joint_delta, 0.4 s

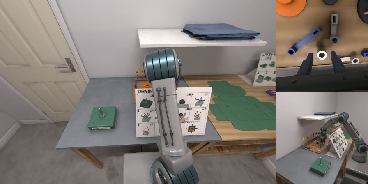R joints -21 31 -34 102 21 53 -22, 564 -44 56, 1 -1 -100, 0 -100 1, 42. Torso joints 461. Base. Camera 6 146 616, 72 -4 -69, -5 -100 0

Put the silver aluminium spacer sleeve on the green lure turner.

R511520514513514468489500 B500500500
